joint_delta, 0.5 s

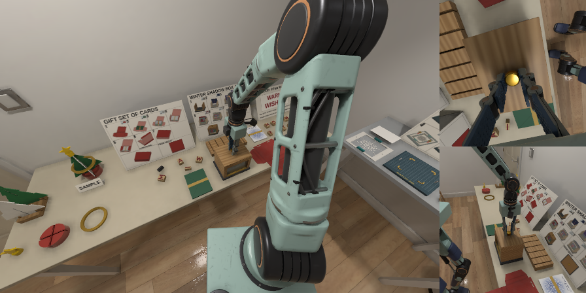R joints 5 27 13 114 -9 40 81, 470 44 157, 0 1 -100, -92 -38 -1, 24. Torso joints 405. Base. Camera -3 131 738, 65 -3 -76, -5 -100 0

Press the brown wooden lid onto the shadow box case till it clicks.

R499499499503500498501519 B500500500
